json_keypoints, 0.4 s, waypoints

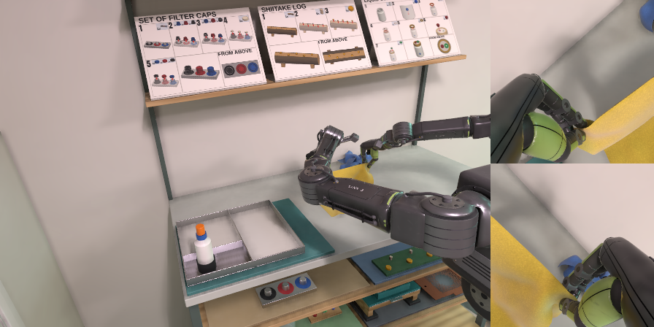R 680 -82 122, 21 0 -98, 95 25 21, 0, tips 13 31 123, 23 45 124, 6 45 124, -10 43 56, -22 42 51. L 676 130 124, 1 1 -100, -100 4 -1, 0, tips 16 -37 124, 24 -48 125, 6 -42 123, -10 -43 56, -22 -42 51. Base. Camera -330 694 699, 88 -23 -41, -28 -95 -9
{"right": {"points": [654.9, -82.6, 239.1, 671.0, -84.8, 119.8, 690.0, -79.7, 123.9], "thumb": [13.1, 31.3, 123.2], "index": [22.7, 44.6, 123.7], "middle": [6.2, 45.2, 124.5], "ring": [-10.1, 43.2, 55.9], "little": [-21.7, 41.9, 50.8]}, "left": {"points": [674.8, 129.1, 244.0, 665.6, 130.7, 124.0, 685.6, 129.9, 124.1], "thumb": [16.1, -37.1, 123.6], "index": [23.9, -47.9, 125.0], "middle": [5.7, -41.9, 122.6], "ring": [-10.2, -42.6, 55.7], "little": [-21.8, -41.6, 51.0]}, "base": [0.0, 0.0, 0.000]}

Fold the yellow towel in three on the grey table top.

{"right": {"points": [663.6, -85.2, 284.4, 679.7, -87.6, 165.1, 698.6, -82.7, 169.2], "thumb": [18.4, 61.5, 111.1], "index": [17.8, 31.1, 116.5], "middle": [3.9, 31.4, 115.8], "ring": [-10.3, 43.5, 55.7], "little": [-21.3, 41.9, 50.8]}, "left": {"points": [666.9, 127.5, 285.9, 676.9, 128.8, 165.9, 696.6, 127.8, 169.2], "thumb": [18.9, -69.1, 107.4], "index": [17.8, -31.0, 116.7], "middle": [3.6, -31.3, 114.7], "ring": [-10.2, -42.6, 55.8], "little": [-21.3, -41.4, 51.5]}, "base": [-0.2, -0.1, 0.000]}
